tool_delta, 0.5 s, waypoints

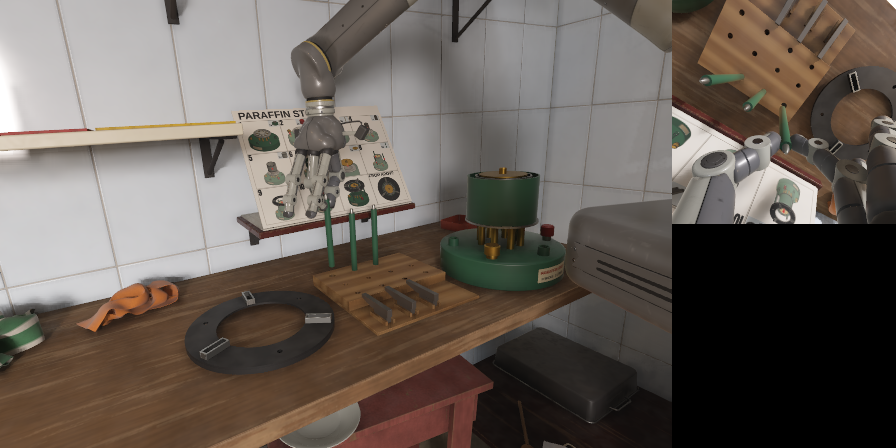R -30 152 791, 0 100 0, -49 0 -87, 7, tips 0 -15 175, 30 107 171, 0 16 177, -30 98 176. Base. Camera 355, -2 25 97, 100 6 0

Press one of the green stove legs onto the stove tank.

R670460450496500515493t500518491i500501500m500471486r500501500 B500500500
